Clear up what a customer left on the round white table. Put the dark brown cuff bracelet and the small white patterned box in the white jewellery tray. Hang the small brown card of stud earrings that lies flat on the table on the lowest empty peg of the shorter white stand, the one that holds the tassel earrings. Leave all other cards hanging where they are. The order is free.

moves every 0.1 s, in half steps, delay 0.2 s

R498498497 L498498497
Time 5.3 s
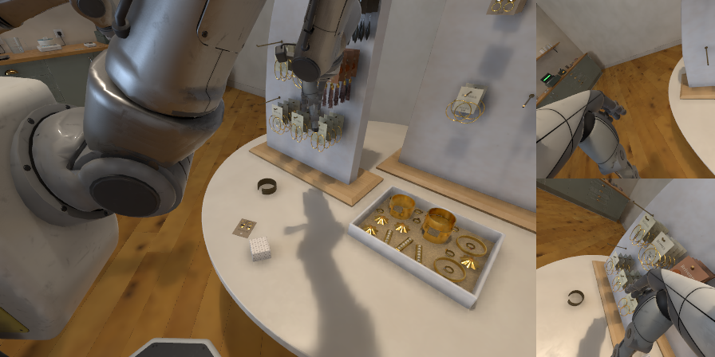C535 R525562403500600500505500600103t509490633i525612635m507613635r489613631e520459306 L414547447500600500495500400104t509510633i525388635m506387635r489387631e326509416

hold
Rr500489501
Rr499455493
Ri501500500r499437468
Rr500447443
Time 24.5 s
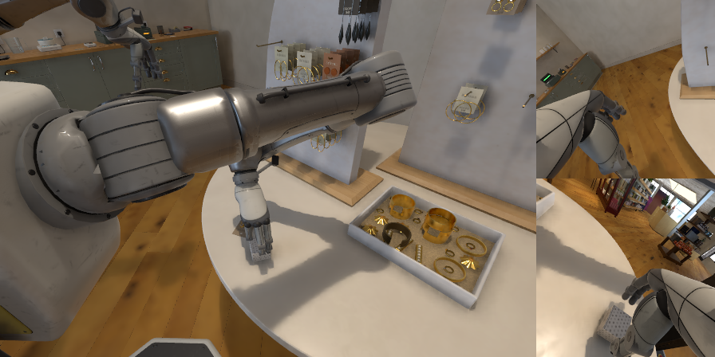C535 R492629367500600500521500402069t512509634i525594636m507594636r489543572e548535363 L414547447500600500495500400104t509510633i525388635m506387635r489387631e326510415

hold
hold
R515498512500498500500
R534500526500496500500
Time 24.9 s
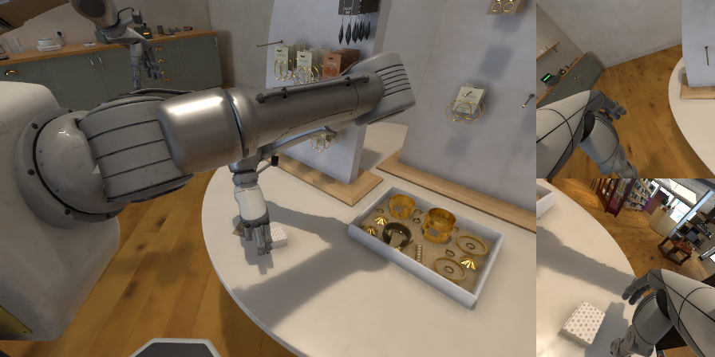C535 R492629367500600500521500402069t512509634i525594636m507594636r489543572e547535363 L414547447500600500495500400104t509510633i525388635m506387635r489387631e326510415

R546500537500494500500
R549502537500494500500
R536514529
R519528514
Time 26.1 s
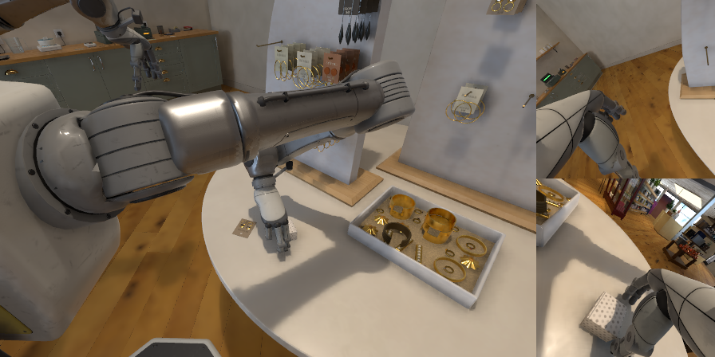C535 R503639376500600500525500403069t512509634i525594636m507594636r489543572e548539363 L414547447500600500495500400104t509510633i525388635m506387635r489387631e326510415

Rt501507500i500493500m500491500
Rt502510500i500490500m500490500
Rt502510500i500489500m500489500
Rt501509500i500494500m500495500
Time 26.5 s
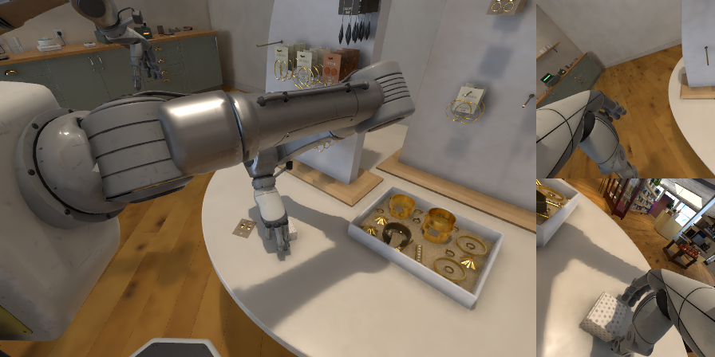C535 R503639376500600500526500403058t512514634i525589636m507587636r489543572e548538363 L414547447500600500495500400104t509510633i525388635m506387635r489387631e326510415

Rt500503500i500495500m500496500
Rt500503500i500496500
Rt500502499i500496499m500496499r500500499
Rt500509499i500494499m500495499r500500497
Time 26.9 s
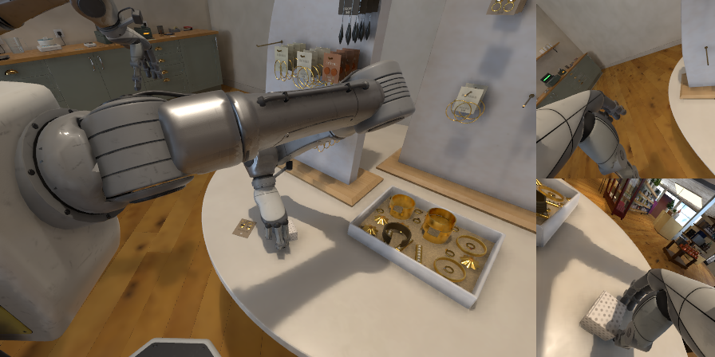C535 R503639376500600500526500403041t514522634i525580636m507579636r489543572e548538363 L414547447500600500495500400104t509510633i525388635m506387635r489387631e326510415

Rt500501500i501500500m500501500r500500499
Ri500501500m500502500r500500501
Rt499496500
hold
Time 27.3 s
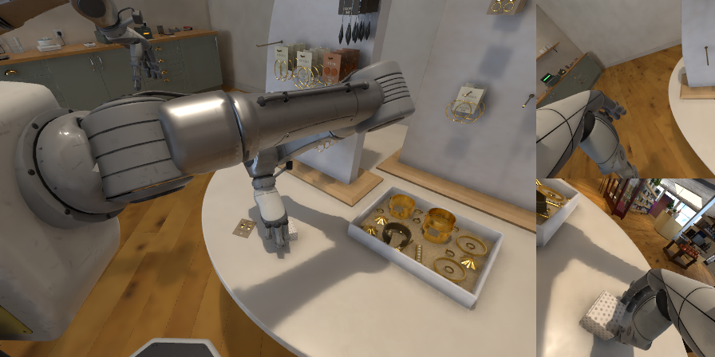C535 R503639376500600500526500403033t515527634i526576635m507576635r489543570e548538363 L414547447500600500495500400104t509510633i525388635m506387635r489387631e326510415

Rt500499500
Rt500498500i500502500m500502500
Rt499495500i500506500m500506500
Rt499492500i500509500m500509500
Rt498490500i500511500m500510500
Rt498489500i500511500m500511500
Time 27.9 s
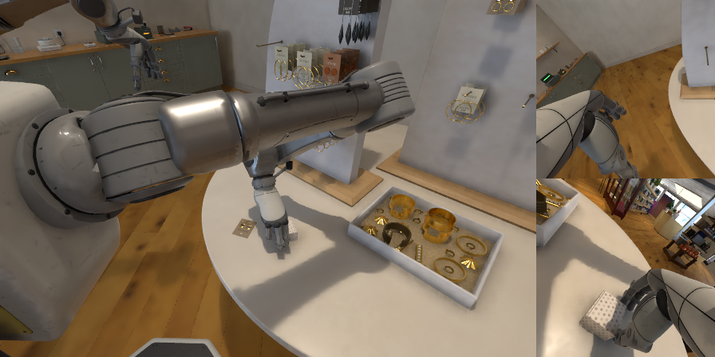C535 R503639376500600500525500403041t514522634i525580635m507580635r489544571e548538363 L414547447500600500495500400104t509510633i525388635m506387635r489387631e326510415

hold
hold
hold
hold
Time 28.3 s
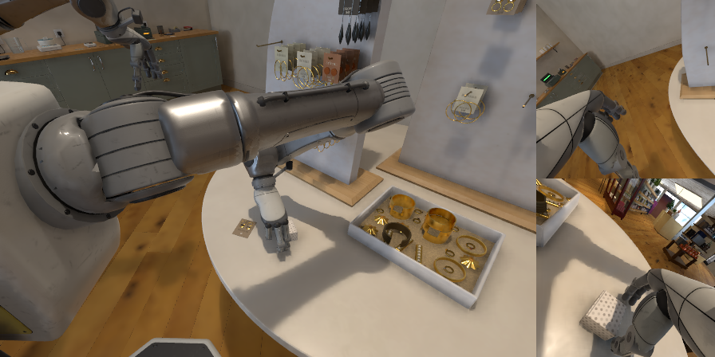C535 R503639376500600500525500403066t512510634i525593635m507593635r489544571e548538363 L414547447500600500495500400104t509510633i525388635m506387635r489387631e326510415

hold
R497498507500504500500
R495498515500508500500
R505498518499508498500
R517500518499506498500
R528500513500504500500
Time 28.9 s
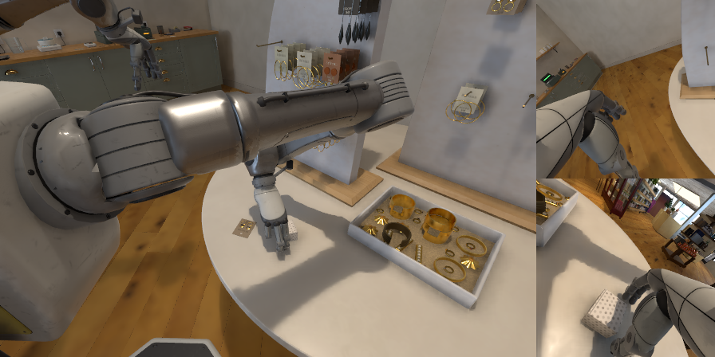C535 R503639378500600500523500403069t512509634i525594635m507594635r489544571e547539363 L414547447500600500495500400104t509510633i525388635m506387635r489387631e326510415

R532498508
R527496504
R517498501
R507498500
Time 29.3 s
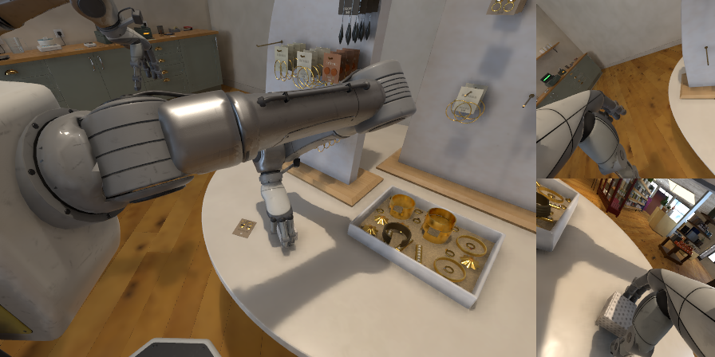C535 R508639381500600499520499402069t512509634i525594635m507594635r489544571e548538362 L414547447500600500495500400104t509510633i525388635m506387635r489387631e326510415

hold
hold
Rt500503500i500498500m500498500
Rt501506500i500494500m500495500
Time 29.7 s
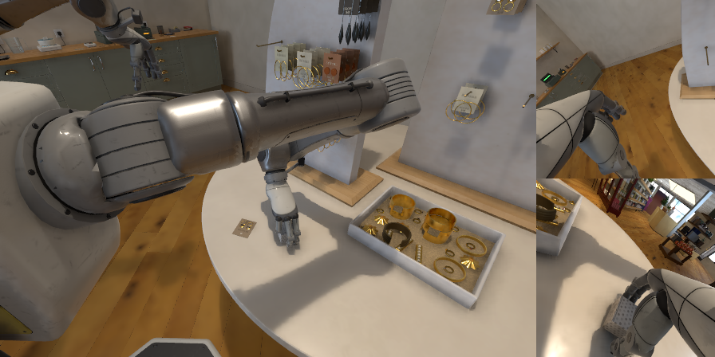C535 R511639381500600499520500402069t512509634i525594635m507594635r489544571e549537361 L414547447500600500495500400104t509510633i525388635m506387635r489387631e326510415

Rt502509500i500491500m500492500
Rt502511500i500489500m500490500
Rt502510500i500490500m500489500
Rt500502500i500499500m500499500
Rt500506499i500498499m500499499r500500498
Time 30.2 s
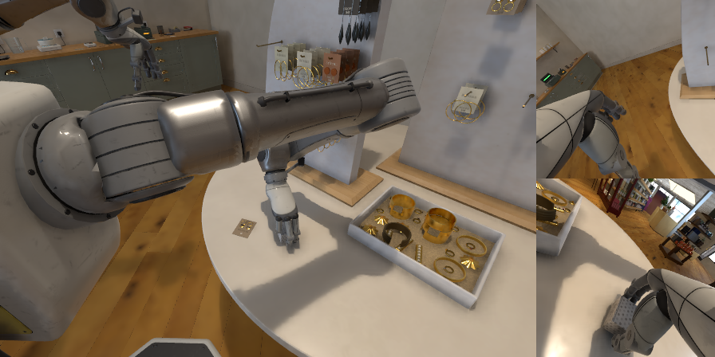C535 R511639381500600500520500402051t513517634i525585635m507586635r489544571e549537361 L414547447500600500495500400104t509510633i525388635m506387635r489387631e326510415

Rt500512498i499496499m500497499r500500497
Rt500512498i499494499m500495499r500500497
Rt501513498i499492499m499493499r500500497
Rt500513498i500491499m499492499r500500497
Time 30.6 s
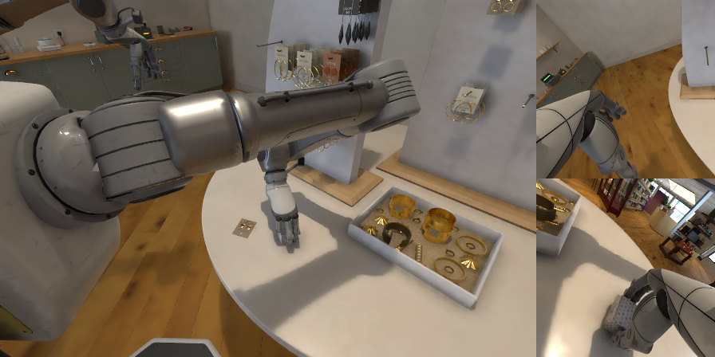C535 R511639381500600500520500402046t514521634i525583635m507583635r489544569e549537361 L414547447500600500495500400104t509510633i525388635m506387635r489387631e326510415

Rt500513498r500500497
Rt500513498r500500497
R499496498t500514498r500501497
R499482498t500514497m500494498r500501497
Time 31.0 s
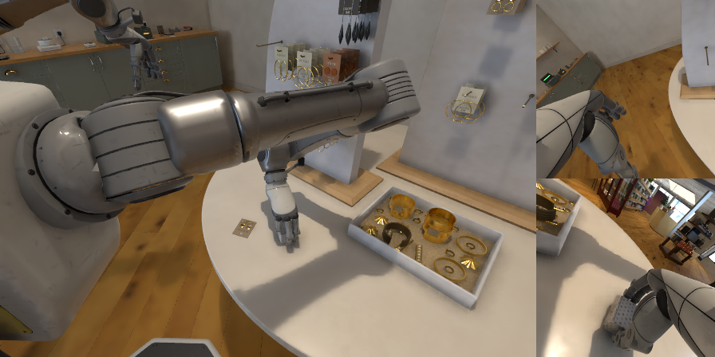C535 R511639381500600500520500402045t514521634i526581635m507582635r489544565e549537361 L414547447500600500495500400104t509510633i525388635m506387635r489387631e326510415

R499462498t500514497r500501497
R501432497t500514497r500501498e506456487
R507412496t500514498m500494499
R530420487500498500500t500514498r500502499
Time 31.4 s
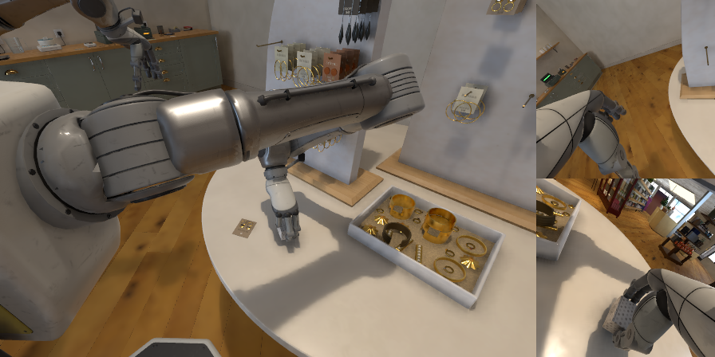C535 R511634381500600500520500402045t514520634i526581635m507582635r489545562e549535360 L414547447500600500495500400104t509510633i525388635m506387635r489387631e326510415

R558446479t500514498
R583474469500496500500t500514498
R597488465t500514498
R603494464499496498500t500514497
